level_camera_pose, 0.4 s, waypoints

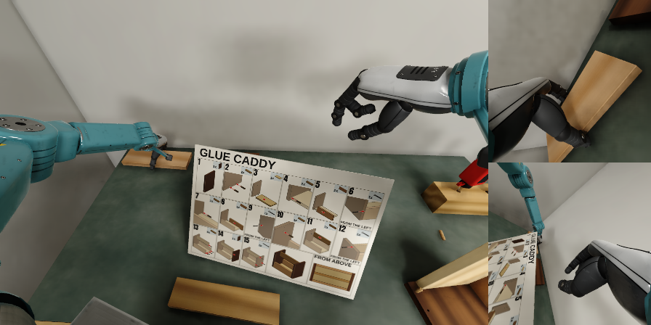R 169 206 290, -15 92 35, -67 -36 65, 8, tips 15 30 124, 15 63 126, 7 44 74. L -334 567 593, -34 94 4, -11 0 -99, 87, tips 15 2 125, 21 -99 126, 4 -102 126. Base. Head 20 45. Camera 1383, 0 71 71, 100 0 0
R542552322485592535433464565008t500500500i500500500m500500500 L417642398466594504489500401087t500500500i500500500m500500500 B500500500 E500500

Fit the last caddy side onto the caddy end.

Rt500499500i500501499 L416642398466594504489500401076t500495500i500506500m500507500
